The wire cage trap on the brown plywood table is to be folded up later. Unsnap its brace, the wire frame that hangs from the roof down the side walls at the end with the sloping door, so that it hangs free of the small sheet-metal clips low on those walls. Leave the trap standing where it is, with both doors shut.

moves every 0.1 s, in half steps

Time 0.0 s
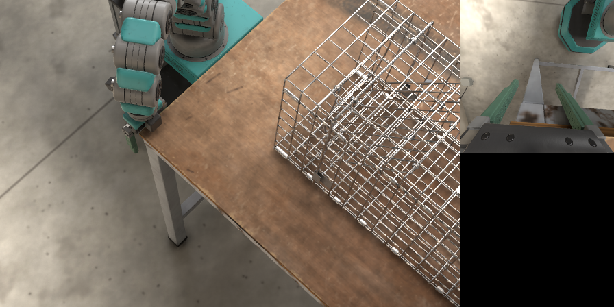C567 R456904427500600500569500572080e467839485

R499498502
R499494502
R502482501e500484500
R502466501e502466501
R499454502e500456500
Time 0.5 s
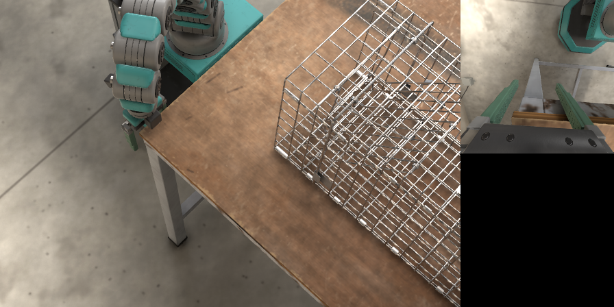C567 R456898427500600500569500572080e467835485

R499448502e498456499
R502450501e500458500
R501454503e500458500
R499458502e500460500
R499460502e500460500
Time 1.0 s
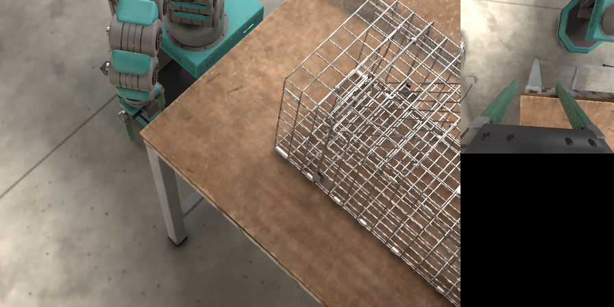C567 R456886427500600500569500572080e467824485

R499460502e500460500
R502458501e500458500
R502464501e501458503
R501476503e501468503
hold
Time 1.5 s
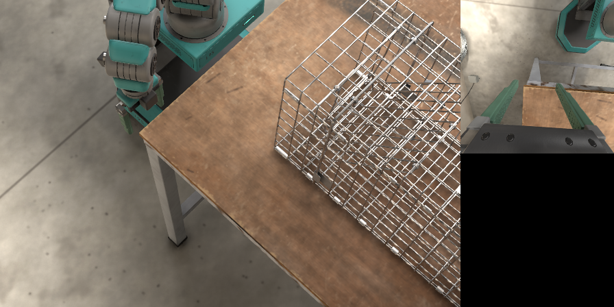C567 R456877427500600500569500572080e467813485

hold
hold
R500498500
hold
R502494496498502499460
R505484487492506498460
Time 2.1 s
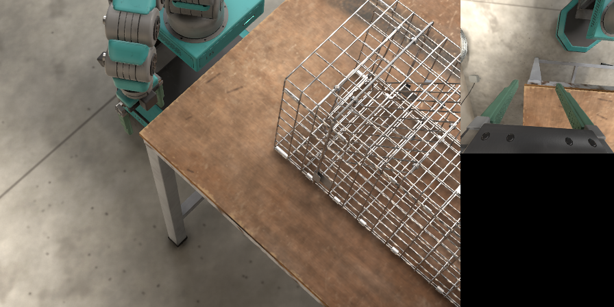C567 R456877426501600499570500571080e467813485

R509474473486508497460
R518468462479510496500
R525466452479514493460
R531468453481518488460
R536476456484520483460
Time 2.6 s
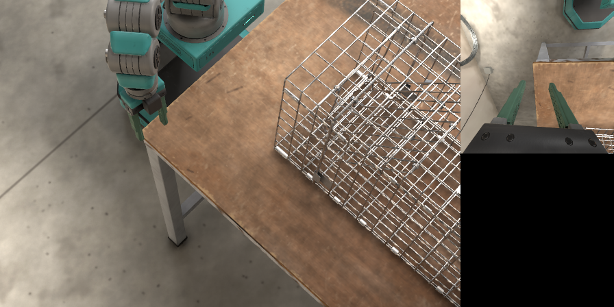C567 R463869415507598482580506560045e467812485

R538482461487522482460
R538484466490522481460
R539486468492520480500
R540486471495520479500
R539488473497522480500
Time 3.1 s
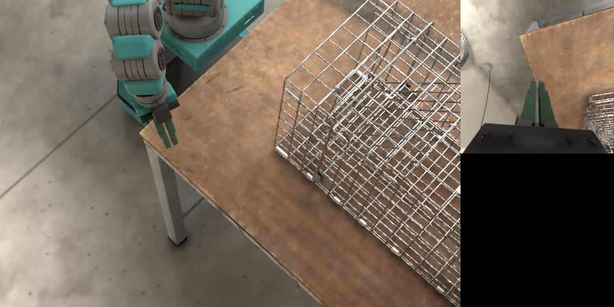C567 R473865405520594473590494543000e466813482

R540492476498520478500
R539494477500520478500
R540494480502520479500
R539494482505518478500
R538494484506518476500
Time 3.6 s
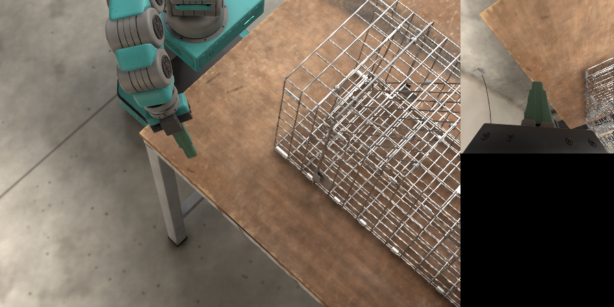C567 R484864399533590471593474525000e465816477

R538496484506518476500
R539496486508518477500
R538498488509518478500
R537500490511518479500
R538500493514518478500
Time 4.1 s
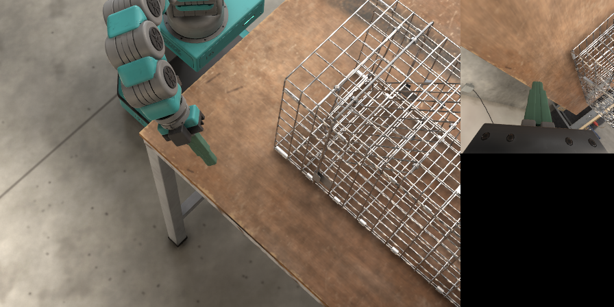C567 R495864395546584472588453505000e464820473

R535498493514518478500
R534496495514518478500
R534496495515516476500
R534498495516516477500
R534498495518516478500
